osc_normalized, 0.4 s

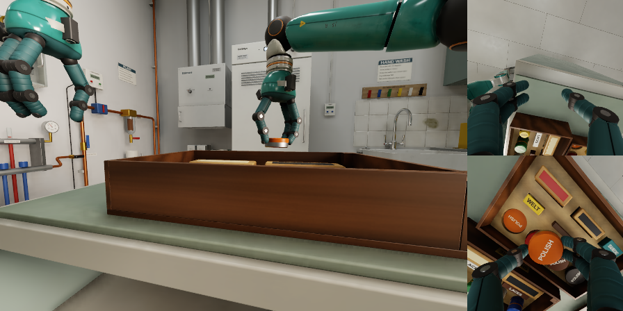R 592 -173 954, -2 3 -100, 36 -93 -4, 48, tips 0 -33 145, 12 32 147, -12 32 146. L 508 226 997, 0 0 -100, 98 -19 0, 51, tips 0 35 146, 12 -33 147, -12 -33 147. Base. Camera 183 -13 948, 99 -14 -9, -14 -99 0

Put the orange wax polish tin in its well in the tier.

[0.024, 0.431, -0.061, 0.021, 0.001, 0.098, 0.47, 0.000, 0.000, 0.000, 0.000, 0.000, 0.000, 0.000, 0.000, 0.000, 0.000, 0.000, 0.000, 0.000, 0.000, 0.000, 0.18, 0.000, 0.000, 0.000, 0.000, 0.000, 0.000, 0.000, 0.000, 0.000, 0.000, 0.000, 0.000]
